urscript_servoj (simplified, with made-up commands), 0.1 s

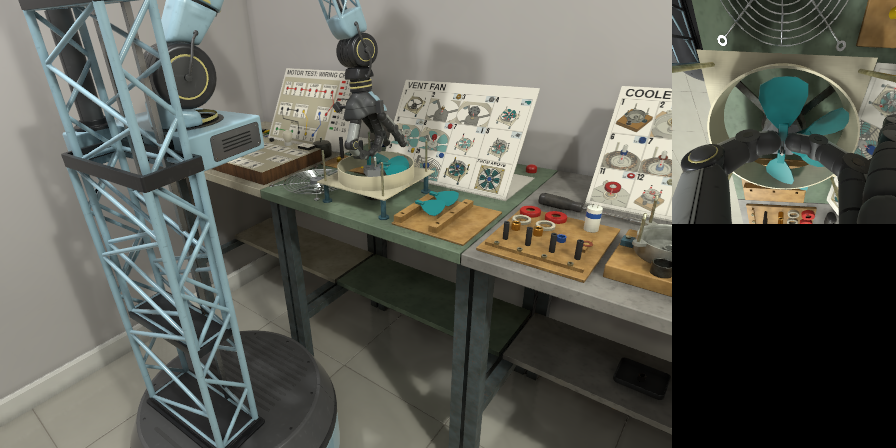R joints 17 28 -9 135 -5 17 -16, 455 -223 916, -3 -10 -99, 100 -9 -2, 4, tips 0 -16 158, 30 121 160, 0 12 160, -30 121 160. Torso joints 554. Camera -541 -923 1322, 68 58 -45, 61 -79 -8
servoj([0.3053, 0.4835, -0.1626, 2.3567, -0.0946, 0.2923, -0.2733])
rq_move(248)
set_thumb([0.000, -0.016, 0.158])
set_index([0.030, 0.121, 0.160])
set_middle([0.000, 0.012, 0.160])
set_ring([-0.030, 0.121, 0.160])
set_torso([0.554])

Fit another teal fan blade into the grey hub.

servoj([0.3076, 0.4945, -0.1616, 2.3571, -0.0940, 0.2805, -0.2739])
rq_move(255)
set_thumb([0.000, -0.013, 0.156])
set_middle([0.000, 0.007, 0.157])
